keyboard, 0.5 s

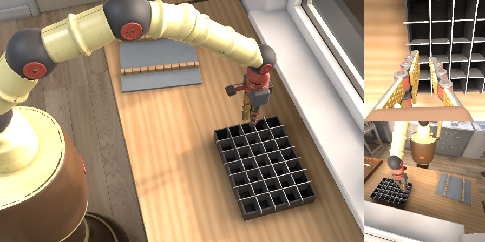R 190 1165 841, 0 100 0, 26 0 -97, 18. Base. Camera 1284, -2 81 58, 100 3 0

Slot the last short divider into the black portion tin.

> a1 r78 z59
